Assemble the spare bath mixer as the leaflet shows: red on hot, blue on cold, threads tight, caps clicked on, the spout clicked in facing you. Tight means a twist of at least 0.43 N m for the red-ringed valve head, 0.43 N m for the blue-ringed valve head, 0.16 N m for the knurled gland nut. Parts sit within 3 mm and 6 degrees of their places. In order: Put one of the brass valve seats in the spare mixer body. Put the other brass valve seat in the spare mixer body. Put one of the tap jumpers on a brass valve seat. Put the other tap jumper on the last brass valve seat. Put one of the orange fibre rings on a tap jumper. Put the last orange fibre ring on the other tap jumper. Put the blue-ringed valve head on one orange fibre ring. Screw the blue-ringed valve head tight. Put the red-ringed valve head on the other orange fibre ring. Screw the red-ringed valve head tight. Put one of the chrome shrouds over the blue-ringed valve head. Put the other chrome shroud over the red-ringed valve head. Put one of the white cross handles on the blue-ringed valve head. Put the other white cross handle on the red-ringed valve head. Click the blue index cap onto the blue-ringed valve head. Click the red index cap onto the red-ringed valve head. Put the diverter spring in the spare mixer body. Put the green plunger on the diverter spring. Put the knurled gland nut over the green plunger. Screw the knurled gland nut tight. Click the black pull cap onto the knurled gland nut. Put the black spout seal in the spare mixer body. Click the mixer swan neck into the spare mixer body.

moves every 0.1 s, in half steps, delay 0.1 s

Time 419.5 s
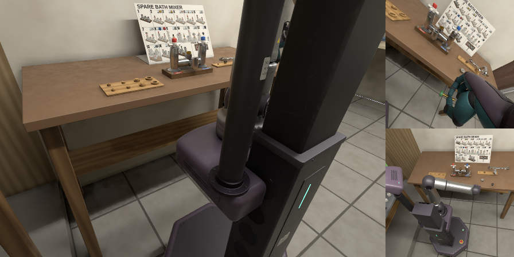C532 R574556463500600500445500583000t518537606i519553608m507545565r490542558l479541552e541468384

R394390531500512500500
R389400536500510500500
R383412544500510502500
R378424551500510502500
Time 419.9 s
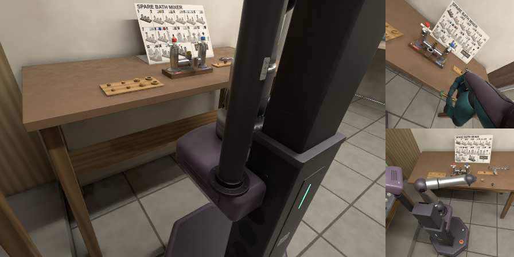C532 R558540467501600500450501587000t518537606i519553608m507545565r490542558l479541552e535468370

R375438556500510502500
R373448562500510502500
R371458565500510502500
R374464566500510502500
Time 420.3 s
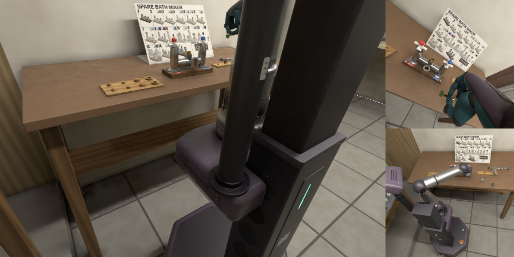C532 R538530476500600500455501589000t518537606i519553608m507545565r490542558l479541552e535469368

R398474555
R427482540502506500500
R460488522
hold
